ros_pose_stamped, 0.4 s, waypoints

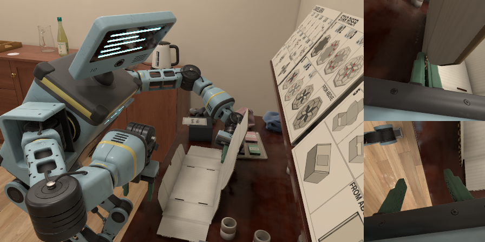R 341 -203 72, -6 0 -100, 100 1 -6, 66. L 586 88 57, -9 -93 -36, -97 0 24, 2. Base. Camera 609 -874 669, -18 88 -43, 98 22 4
right_pose: {position: {x: 0.3407, y: -0.2031, z: 0.0723}, orientation: {x: -0.704, y: -0.709, z: 0.020, w: 0.021}}
right_gripper: {position: 0.0660}
left_pose: {position: {x: 0.5860, y: 0.0879, z: 0.0568}, orientation: {x: 0.629, y: -0.532, z: 0.323, w: 0.466}}
left_gripper: {position: 0.0025}
base: {forward: 0.0000, left: 0.0000, turn_left: 0.000}

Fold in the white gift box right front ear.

right_pose: {position: {x: 0.3519, y: -0.1777, z: 0.0620}, orientation: {x: -0.704, y: -0.710, z: 0.023, w: 0.024}}
left_pose: {position: {x: 0.5857, y: 0.0877, z: 0.0553}, orientation: {x: 0.629, y: -0.532, z: 0.324, w: 0.465}}
left_gripper: {position: 0.0000}
base: {forward: 0.0002, left: 0.0000, turn_left: 0.000}
